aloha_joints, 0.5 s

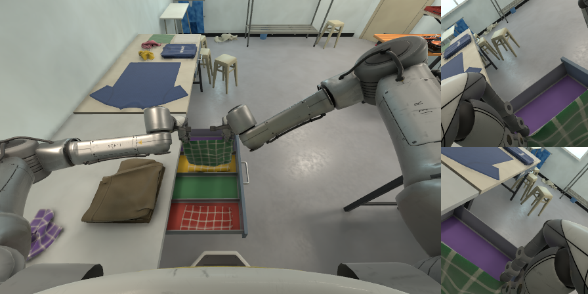R joints 88 39 -114 113 32 -57 118, 622 -26 997, -1 5 -100, 100 9 -1, 0, tips 17 41 135, 26 55 136, 6 55 135, -11 51 132. L joints 49 53 -70 120 28 -70 80, 614 152 1000, -1 -7 -100, -100 8 1, 0, tips 17 -41 136, 26 -53 135, 6 -55 136, -11 -51 132. Torso joints 859. Base. Head 0 52. Camera 132 1 1551, 62 0 -79, 0 -100 0
[0.859, 0.929, -1.214, 2.093, 0.488, -1.224, 1.401, 0.00, 0.017, -0.041, 0.136, 0.026, -0.053, 0.135, 0.006, -0.055, 0.136, -0.011, -0.051, 0.132, 1.540, 0.682, -1.983, 1.971, 0.551, -0.998, 2.052, 0.00, 0.017, 0.041, 0.135, 0.026, 0.055, 0.136, 0.006, 0.055, 0.135, -0.011, 0.051, 0.132, 0.859, 0.000, 0.000, 0.000, -0.002, 0.900]

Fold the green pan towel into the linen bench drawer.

[0.782, 0.982, -1.247, 2.254, 0.406, -1.288, 1.471, 0.00, 0.020, -0.064, 0.127, 0.022, -0.042, 0.131, 0.006, -0.049, 0.132, -0.011, -0.052, 0.132, 1.505, 0.671, -2.000, 2.140, 0.471, -1.151, 2.169, 0.00, 0.019, 0.061, 0.127, 0.022, 0.043, 0.131, 0.006, 0.050, 0.133, -0.011, 0.052, 0.132, 0.857, 0.000, 0.000, 0.000, -0.002, 0.900]
